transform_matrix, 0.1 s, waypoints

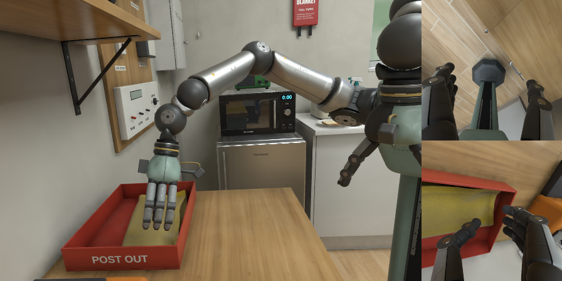R 718 -408 94, 36 12 -92, 44 85 28, 39, tips 0 -29 145, 23 27 147, 0 28 147, -23 28 147. L 486 -16 201, 0 0 -100, 0 -100 0, 126, tips 0 76 145, 23 -74 147, 0 -74 147, -23 -74 147. Camera 970 87 414, -64 -73 -26, -74 67 -7
right matrix: -0.822 0.440 0.363 0.718 0.508 0.853 0.117 -0.408 -0.258 0.281 -0.925 0.094; gripper: 0.039; thumb: 0.000 -0.029 0.145; index: 0.023 0.027 0.147; middle: 0.000 0.028 0.147; ring: -0.023 0.028 0.147
left matrix: 1.000 0.000 -0.003 0.486 0.000 -1.000 0.003 -0.016 -0.003 -0.003 -1.000 0.201; gripper: 0.126; thumb: 0.000 0.076 0.145; index: 0.023 -0.074 0.147; middle: 0.000 -0.074 0.147; ring: -0.023 -0.074 0.147

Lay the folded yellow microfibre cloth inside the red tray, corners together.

right matrix: -0.924 0.190 0.332 0.717 0.242 0.962 0.123 -0.403 -0.296 0.194 -0.935 0.108; gripper: 0.040; thumb: 0.000 -0.030 0.145; index: 0.023 0.028 0.147
left matrix: 1.000 -0.001 -0.001 0.485 -0.001 -1.000 0.001 -0.016 -0.001 -0.001 -1.000 0.201
